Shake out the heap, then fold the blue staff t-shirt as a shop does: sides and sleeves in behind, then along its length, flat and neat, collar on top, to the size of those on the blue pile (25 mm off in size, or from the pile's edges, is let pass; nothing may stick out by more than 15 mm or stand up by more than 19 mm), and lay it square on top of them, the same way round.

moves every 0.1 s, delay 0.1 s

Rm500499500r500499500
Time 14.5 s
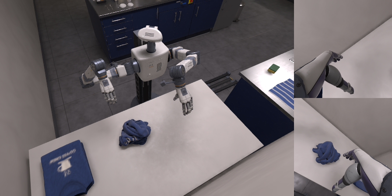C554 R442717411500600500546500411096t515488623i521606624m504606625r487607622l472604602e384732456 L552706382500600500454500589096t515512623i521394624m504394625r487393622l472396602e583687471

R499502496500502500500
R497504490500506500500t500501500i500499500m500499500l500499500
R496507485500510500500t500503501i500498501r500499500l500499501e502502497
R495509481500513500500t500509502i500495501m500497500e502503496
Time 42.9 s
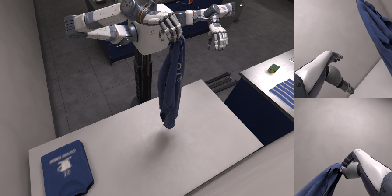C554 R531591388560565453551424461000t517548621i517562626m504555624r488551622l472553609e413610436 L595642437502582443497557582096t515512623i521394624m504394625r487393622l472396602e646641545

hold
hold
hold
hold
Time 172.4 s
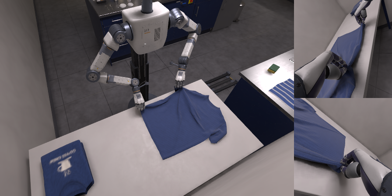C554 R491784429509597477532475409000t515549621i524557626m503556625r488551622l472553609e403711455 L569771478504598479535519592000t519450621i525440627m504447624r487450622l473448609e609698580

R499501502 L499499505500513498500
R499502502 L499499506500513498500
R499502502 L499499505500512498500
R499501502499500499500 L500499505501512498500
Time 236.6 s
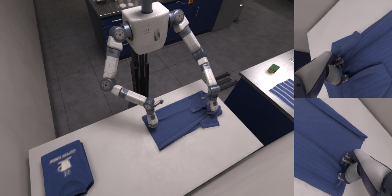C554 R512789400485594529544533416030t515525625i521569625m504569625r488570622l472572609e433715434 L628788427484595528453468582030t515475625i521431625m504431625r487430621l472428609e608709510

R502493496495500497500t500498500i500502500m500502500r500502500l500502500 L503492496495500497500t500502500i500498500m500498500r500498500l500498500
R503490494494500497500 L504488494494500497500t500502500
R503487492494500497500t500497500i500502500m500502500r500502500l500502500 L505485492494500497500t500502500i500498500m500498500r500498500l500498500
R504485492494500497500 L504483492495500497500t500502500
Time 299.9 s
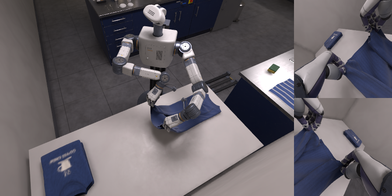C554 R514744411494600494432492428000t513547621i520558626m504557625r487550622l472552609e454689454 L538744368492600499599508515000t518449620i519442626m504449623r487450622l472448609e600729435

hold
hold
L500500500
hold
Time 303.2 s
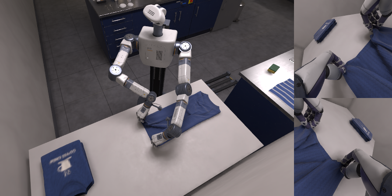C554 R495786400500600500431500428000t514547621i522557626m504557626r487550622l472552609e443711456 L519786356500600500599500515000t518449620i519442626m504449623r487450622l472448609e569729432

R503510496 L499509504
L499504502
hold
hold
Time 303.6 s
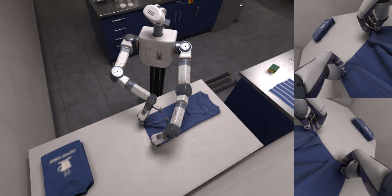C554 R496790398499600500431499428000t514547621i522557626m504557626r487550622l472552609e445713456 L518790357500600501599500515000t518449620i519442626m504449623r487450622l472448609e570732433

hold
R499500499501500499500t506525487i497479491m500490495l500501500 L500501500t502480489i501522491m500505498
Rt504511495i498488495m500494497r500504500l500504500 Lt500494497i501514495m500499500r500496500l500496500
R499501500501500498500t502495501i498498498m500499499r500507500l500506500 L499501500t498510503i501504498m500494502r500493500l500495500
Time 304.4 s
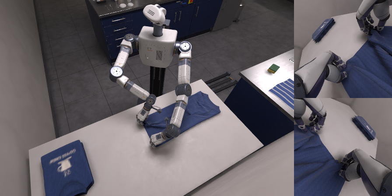C554 R495790398502600502431503428012t515533624i521560625m504560625r487561622l472561609e444713457 L518790358500600500599500515012t515467624i521440625m504439625r487439622l472439609e569732433

R499500499502500498500t500496500i500505501m500505501r500505500l500507500 L500500500500499500500t500504500i500495500m500496500r500495500l500493500
R499499499502500498500m500503500 L499499500500499500500
R498499499502500498500t500496500i501505500m500505500r500505500l500505500 L498499499500498500500t500504500i500495500m500495500r500495500l500495500
R497499499502500497500e498496499 Lt500503500
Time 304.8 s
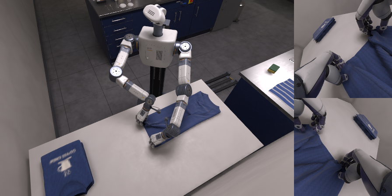C554 R495790398505600505431507428024t515527624i521566626m504566625r487566622l472569609e443714457 L517790357500600500599500516023t515473624i521434625m504434625r487434622l472431609e570733433

R496499498502500497500i500503500m500503500r500503500l500503500e496495500 L499499499500498500500t500503500i500497500m500497500r500497500l500497500
R495497497e497497500 L497497499500497500500
R494495497501500500500t500498500i500501500m500501500r500502500l500502500 L496495498500497501500t500502500i500499500m500498500r500498500
R492493497m500501500 L494493498500497502500m500499500l500499500
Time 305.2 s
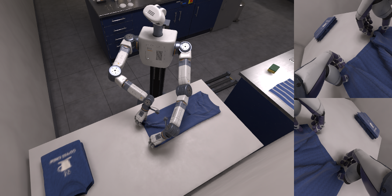C554 R493789397508599507432511428030t515525624i521569625m504569625r487570622l472572609e442712457 L517789357500600500598500519030t515476624i521431625m504431625r487430622l472428609e571734434

R491491496i500501500m500501500 L493491497500497502500i500499500m500499500l500499500
R493489496m500501500r500501500 L494489497499497502500m500499500l500499500
R495487497i500501500 L495487498499497501500
R497485499499500501500 L498486500500499501500e507497498
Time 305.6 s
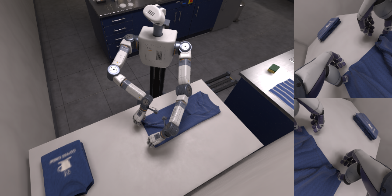C554 R490785396507599508432511428032t515523624i521570625m504571625r487571622l472573609e440710457 L514785356497600499597503524032t515477624i521430625m504429625r487429622l472427609e570733433

R499484501497500502500 L499485501
R501483502496500503500 L501482500500502500500
R501480503496500504500 L501480501500503500500
R502477504497500504500 L502477502500503500500
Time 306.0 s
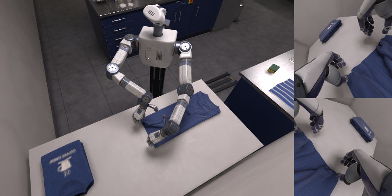C554 R490778396504600504431506428033t515523624i521571625m504571625r487572622l472573609e438707458 L514779356497600499597503523033t515477624i521430625m504429625r487429622l472427609e573732433

R503478505497500503500 L503478503500502500500
R503485503498500502500e501487499 L502484502
Re502493499
R500499500
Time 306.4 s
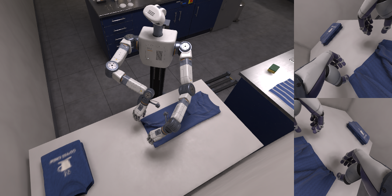C554 R490771397501600500431500427033t515523624i521571625m504571625r487572622l472573609e438702457 L514771357497600499598503521033t515477624i521430625m504429625r487429622l472427609e575730432

hold
hold
R500500503t500499500l500501500 L499504503
R500501505i500501500m500501500r500501500 L499509506500499499500t500499500m500501500l500501500
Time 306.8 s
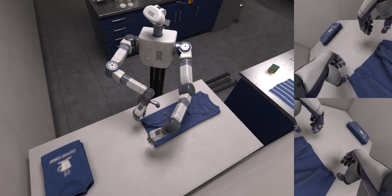C554 R490771397501600500431501427033t515523624i521571625m504571625r487572622l472573609e438701457 L514771357497600499598503520033t515477624i521430625m504429625r487429622l472427609e575731432

R500501506l500501500 L498514509501498499500
R500500507t500498500i500501500m500502500l500502500 L497516510501498499500r500501500
R500500507i500501500m500501500l500501500 L497517511500497499500t501495499i500502500m500501499
R500500507i500501500m500501500r500501500l500501500 L497517512500497498500t500499500m500501500r500502500l500501500e507511507
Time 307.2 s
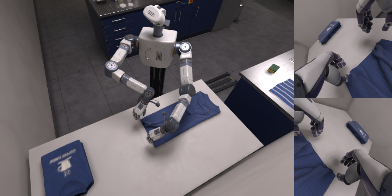C554 R490771400500600500431500427036t515522624i521572625m504572625r487572622l472575609e437701458 L513777360498600500597502523031t515476624i521430625m504430625r487429622l472428609e577735433

R499500507i500501500l500501500 L496517512501497498500t500497500m500501500e506509507
R500500506500500501500t500499500i500502500m500501500r500502500l500502500 L495516512501497499500t500502500i500499500m500499500
R500501505i500501500m500501500 L495517512500497500500t500497500i500502500m500501500
R500500504t500498500i500501500m500502500 L496515510500497500500t500501500i500501500
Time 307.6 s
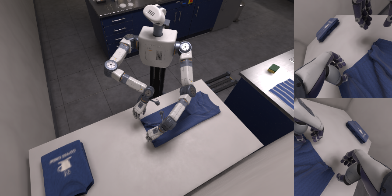C554 R490771402500600500431500427038t515520624i521574625m504573625r487574622l472576609e436701458 L512784365500600500596500527028t515474624i521431625m504430625r487431622l472428609e579740436

R500500503 L498514506
R500500502i500501500r500501499l500501500 L499513502500499500500
R500500502 L500513501
Rr500501500 L500510500
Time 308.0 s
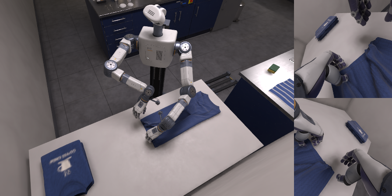C554 R490771403500600500431500427041t515519624i521575625m504575625r487575621l472577609e436701458 L511789367500600500596500529028t515474624i521432625m504432625r487431622l472428609e580743438

L500506500
hold
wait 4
L500501500
L500502500
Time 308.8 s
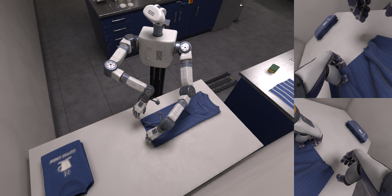C554 R490771404500600500431500427041t515519624i521575625m504575625r487576622l472578609e436701458 L511791367500600500596500529028t515474624i521432625m504432625r487431622l472428609e580744439

hold
L500502500
hold
L500502500
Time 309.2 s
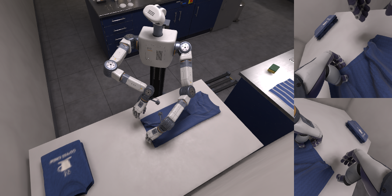C554 R490771404500600500431500427041t515519624i521575625m504575625r487576622l472578609e436701458 L511792367500600500596500529028t515474624i521432625m504432625r487431622l472428609e580745439

L500502500t500498500i500501500m500501500r500506500l500506500
L500502500t501491498i499504499m500503499
L500502500t500497500i500501500m500501500
L500502500t501489497i500505499m500503499l500502500
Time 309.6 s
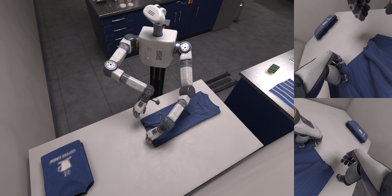C554 R490771404500600500431500427041t515519624i521575625m504575625r487576622l472578609e436701458 L511793367500600500596500529024t515472624i521434625m504433625r487436622l472433609e580745439

Lt502483495i500509498m500505499r500501500l500502500
Lt501485496i500508498r500502500
Lt501487496i499508498m500505499r500503500l500502500
L500501500t500494498i500505499m500504499r500503500l500503500
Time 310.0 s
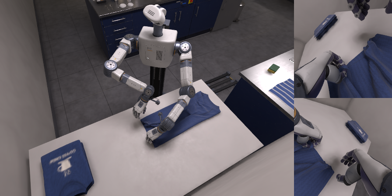C554 R490771404500600500431500427041t515519624i521575625m504575625r487576622l472578609e436701458 L511793367500600500596500529003t516458620i521441623m504437624r487438622l472436609e580745439

Lt500498500i500503500m500503500r500503500l500504500
Lt500502501i500502500m500501501r500503500
L500501500t500504502i500501500r500503500l501503500
L500502500t500505502
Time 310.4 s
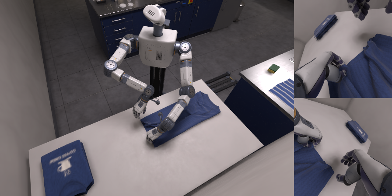C554 R490771404500600500431500427041t515519624i521575625m504575625r487576622l472578609e436701458 L511793367500600500596500529001t516457621i521442624m504440624r487441622l472440609e580745439

Lt499505502i500499500r500502500l500502500
Lt499505502i500499501
Lt499505502
Lt499506502i500498501m500499501r500498500l500497500
Lt500503501i500499500r500500499l501500500
L501502500t500497500i500503499m500501500r500501500l500501500
Lt501492497i500506498m500503498
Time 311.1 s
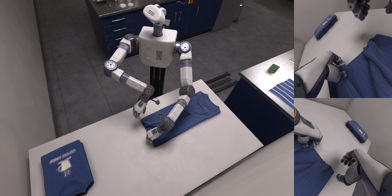C554 R490771404500600500431500427041t515519624i521575625m504575625r487576622l472578609e436701458 L511793367500600500596500529005t516460622i521441625m504440625r487444621l473441609e579745439

Lt501493498
L500501500t501487495i499507498m500505499l500501500
L500501500t502483492i499510496m500505498
Lt503476487i499515494m501507497r500501500
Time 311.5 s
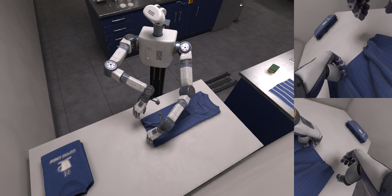C554 R490771404500600500431500427041t515519624i521575625m504575625r487576622l472578609e436701458 L511793368500600500596500529000t516456621i521443624m504443624r487445622l472443609e580745439

Lt504475486i499516493m501507497l500501500
Lt504475486
L500502500i499517493m500507497r500501500
Lr500502500l500501500
Lt504476486m500508497
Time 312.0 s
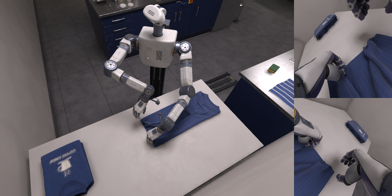C554 R490771404500600500431500427041t515519624i521575625m504575625r487576622l472578609e436701458 L511793368500600500596500529000t515453620i519443624m504444623r487446622l472444609e580745439

Lt504477487i501520492
hold
Lt504476487m501507497l500501500
Li500521491m501507497r500501500
Lt503476486l500502500
Lm501507497r500502500
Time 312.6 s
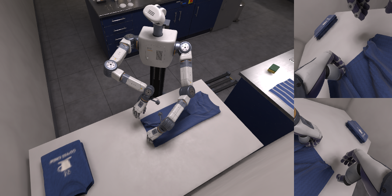C554 R490771404500600500431500427041t515519624i521575625m504575625r487576622l472578609e436701458 L511793368500600500596500529000t516450620i519442625m504447623r487448622l472446609e580745439

L500501499t504476486
Li502522491
hold
Lm501507497
hold
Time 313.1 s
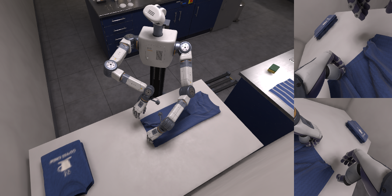C554 R490771404500600500431500427041t515519624i521575625m504575625r487576622l472578609e436701458 L511793367500600500596500529000t517450620i519441626m504448624r487449622l472447609e579745439

L499500500l500501500
Li500524490
hold
Lr500501500
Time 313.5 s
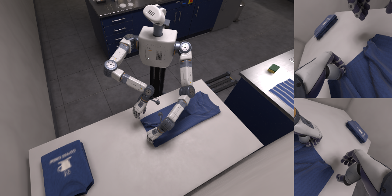C554 R490771404500600500431500427041t515519624i521575625m504575625r487576622l472578609e436701458 L511793367500600500596500530000t517449620i520441626m504449624r487449622l472448609e579745439

Lt501477486m500505497
hold
hold
L500496500
L500492500i494521491
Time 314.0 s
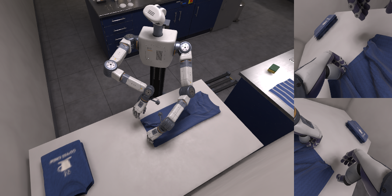C554 R490771404500600500431500427041t515519624i521575625m504575625r487576622l472578609e436701458 L511793367500600500596500529000t519448620i526444626m504450623r487450622l472448609e579745439

L500488500
L500487500i496522490
L500487500i501524489
L501489499500499500500
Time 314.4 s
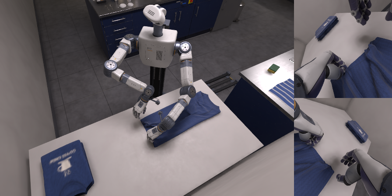C554 R490771404500600500431500427041t515519624i521575625m504575625r487576622l472578609e436701458 L511788367500600500596500529000t517447619i523441627m504449623r487450622l472448609e580744439

hold
hold
L500500500
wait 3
L501494497499499500500t503484491i499521491m501504499
L503489493497497499500t502487493i499519492m501503499
